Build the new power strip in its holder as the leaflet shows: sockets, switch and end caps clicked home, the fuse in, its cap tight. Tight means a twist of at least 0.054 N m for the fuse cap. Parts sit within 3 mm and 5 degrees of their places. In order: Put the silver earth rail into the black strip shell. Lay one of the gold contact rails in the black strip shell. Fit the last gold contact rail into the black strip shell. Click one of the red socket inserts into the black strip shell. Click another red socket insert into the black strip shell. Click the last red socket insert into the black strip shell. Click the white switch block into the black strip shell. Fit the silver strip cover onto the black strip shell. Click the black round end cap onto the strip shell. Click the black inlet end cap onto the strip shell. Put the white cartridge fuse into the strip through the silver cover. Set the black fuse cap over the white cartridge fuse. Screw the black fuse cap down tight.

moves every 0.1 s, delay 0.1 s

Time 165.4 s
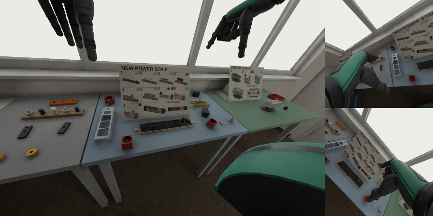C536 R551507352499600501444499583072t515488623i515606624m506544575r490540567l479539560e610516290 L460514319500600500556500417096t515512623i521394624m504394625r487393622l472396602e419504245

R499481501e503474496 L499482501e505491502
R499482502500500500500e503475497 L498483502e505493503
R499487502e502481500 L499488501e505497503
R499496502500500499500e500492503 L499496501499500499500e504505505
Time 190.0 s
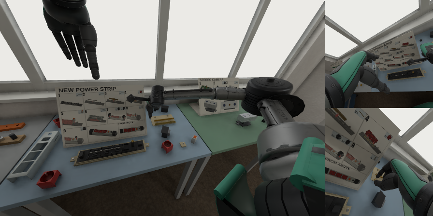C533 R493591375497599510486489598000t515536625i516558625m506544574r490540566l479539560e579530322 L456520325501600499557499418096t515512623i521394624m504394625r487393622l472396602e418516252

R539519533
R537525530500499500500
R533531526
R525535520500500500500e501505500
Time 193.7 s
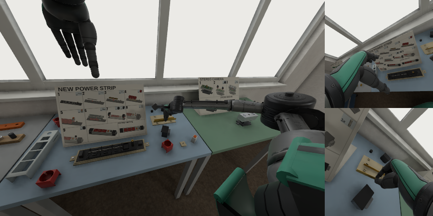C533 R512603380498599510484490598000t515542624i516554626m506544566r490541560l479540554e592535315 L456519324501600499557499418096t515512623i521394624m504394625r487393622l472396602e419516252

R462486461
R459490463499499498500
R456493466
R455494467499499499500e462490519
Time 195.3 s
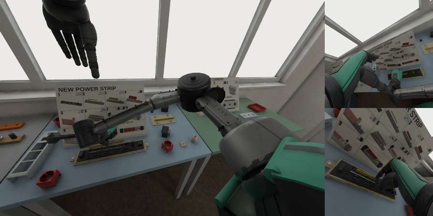C533 R443606332502600509481492598000t515542624i516554626m506544566r490541560l479540554e527532326 L456520324501600499557499418096t515512623i521394624m504394625r487393622l472396602e419516251

R493518496
hold
hold
hold
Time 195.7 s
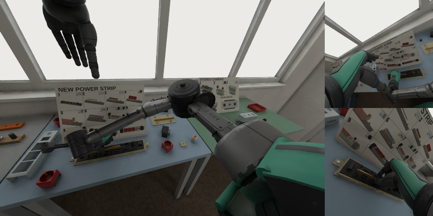C533 R440613330502600509481492598000t515542624i516554626m506544566r490541560l479540554e521537324 L456520324501600499557499418096t515512623i521394624m504394625r487393622l472396602e419516251

hold
R503500501
R506500501501500500500
R507501502
R507501501502499501500
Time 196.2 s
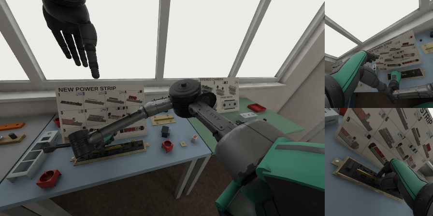C533 R442613330502600510481491598000t515542624i516554626m506544566r490541560l479540554e523537325 L456520324501600499557499418096t515512623i521394624m504394625r487393622l472396602e419516252

R504502500
R502503500501500500500
R500503500500502500500
R500503500500503500500
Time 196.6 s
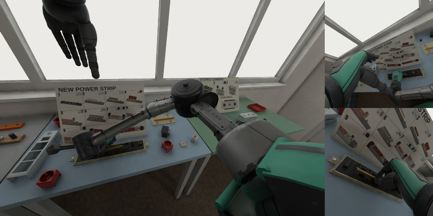C533 R443614331501599511480489597000t515542624i516554626m506544566r490541560l479540554e523537325 L456520324501600499557499418096t515512623i521394624m504394625r487393622l472396602e419516252

hold
R500501500500500500500
hold
R500501500t500506498r500501499l500501499
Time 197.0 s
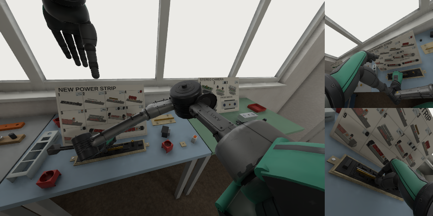C533 R443615331501599511482489598000t515542624i516554626m506544566r490541560l479540554e523538325 L456520324501600499557499418096t515512623i521394624m504394625r487393622l472396602e419516252

R499501499
R497501499
hold
R499500499
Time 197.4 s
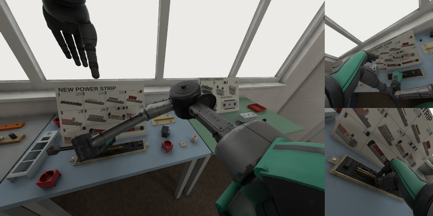C533 R442615331501599511482489598000t514542624i516554626m506544566r490542559l478541553e522539325 L456520324501600499557499418096t515512623i521394624m504394625r487393622l472396602e419516252

R501500499499500501500
R502500500499500502500
hold
R501500500500500501500
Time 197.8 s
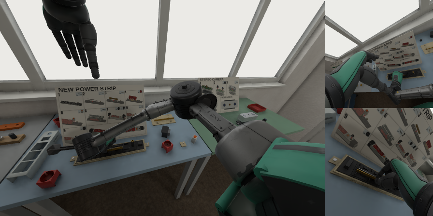C533 R442615331499599510482490598000t514542624i516554626m506544566r490542559l478541553e523539325 L456520324501600499557499418096t515512623i521394624m504394625r487393622l472396602e419516252

R500500500
hold
hold
hold
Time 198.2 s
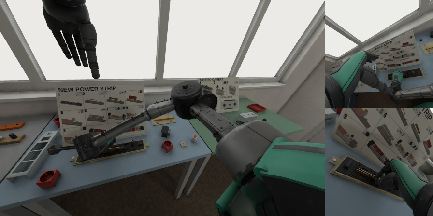C533 R442615331499599510483490598000t514542624i516554626m506544566r490542559l478541553e524539325 L456520324501600499557499418096t515512623i521394624m504394625r487393622l472396602e419516252

Rt500503499i500496499
Rt499500500i500499500
Rt500499500i500501500
Rt500499500i500502500
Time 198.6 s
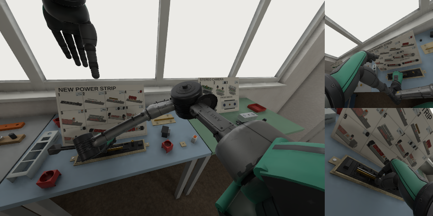C533 R442615331499599510483490598000t514540625i516554626m506544566r490542559l478541553e524539325 L456520324501600499557499418096t515512623i521394624m504394625r487393622l472396602e419516252

Rt501498500i500503500
Rt500498500i499504500
Rt500497500i499505500
Ri500502500m500500502r500500502l500500502
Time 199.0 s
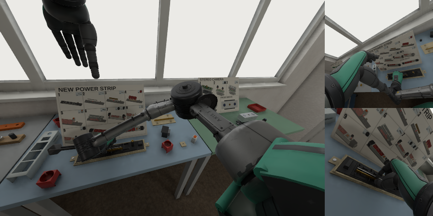C533 R443615331499599510483490598000t514538625i516557626m506544566r490542559l478541553e524539325 L456520324501600499557499418096t515512623i521394624m504394625r487393622l472396602e419516252

Rl500500503
Rt501499500i500499500m500500502l501498505
Rm500500502r500500502l501498503
Rm500500502l501499503
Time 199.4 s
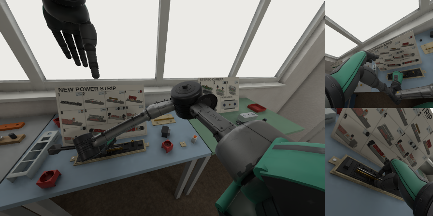C533 R442615331499599510483490598000t515536625i516558626m506544568r490542561l479540557e524539325 L456520324501600499557499418096t515512623i521394624m504394625r487393622l472396602e419516252

Rm500500502r500500502
Rm500500502r500500502
Rm500500502r500500502
R502497501m500500502
R509486504m500500502r500499501e511488504
R519475509m500500502r500499501e523481507
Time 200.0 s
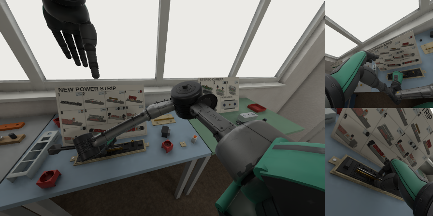C533 R443615331499599510483490598000t515536625i516558626m506544572r490542564l479539559e524539325 L456520324501600499557499418096t515512623i521394624m504394625r487393622l472396602e419516252

R532472516e538480509
R543476522r500499501e549484508
R549481527e557488506
R549484529e556490501
